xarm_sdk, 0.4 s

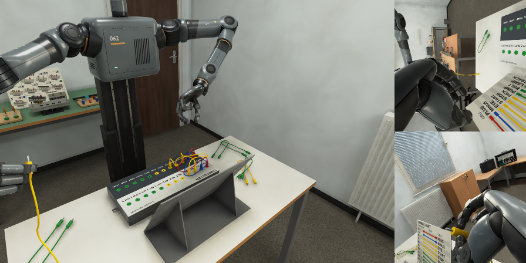R 547 -456 436, -22 86 -46, 93 33 16, 1, tips 16 33 107, 25 56 109, 6 45 65, -13 42 57. L 445 70 377, 67 -31 -68, 43 90 0, 24, tips 17 -27 124, 25 -67 124, 6 -67 125, -13 -40 67. Base. Camera 1104 -448 763, -68 57 -46, 63 77 2
right.set_servo_cartesian([546.6, -455.8, 436.5, 160.5, -60.5, 126.4])
right.set_gripper_position(8)
right.move_thumb(16.5, 33.0, 107.5)
right.move_index(24.7, 55.8, 108.7)
right.move_middle(5.6, 45.0, 64.9)
right.move_ring(-13.5, 42.2, 57.5)
left.set_servo_cartesian([444.5, 69.9, 377.1, 179.7, 47.5, 154.3])
left.set_gripper_position(210)
left.move_thumb(17.1, -26.7, 123.5)
left.move_index(25.4, -67.1, 124.4)
left.move_middle(5.6, -66.7, 124.7)
left.move_ring(-13.1, -40.4, 66.6)
base.move(0.0, 0.0, 0.0)

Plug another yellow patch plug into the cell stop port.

right.set_servo_cartesian([540.0, -425.7, 487.8, 157.9, -62.2, 131.4])
right.set_gripper_position(0)
right.move_thumb(17.8, 36.4, 106.2)
right.move_index(24.8, 52.4, 107.5)
right.move_middle(5.6, 45.0, 64.8)
right.move_ring(-13.3, 42.2, 57.4)
left.set_servo_cartesian([432.3, 54.5, 342.6, 179.6, 47.9, 154.2])
left.set_gripper_position(213)
left.move_thumb(17.1, -26.8, 124.3)
left.move_index(25.8, -67.1, 124.4)
left.move_middle(5.6, -66.8, 124.8)
left.move_ring(-13.0, -40.5, 66.6)
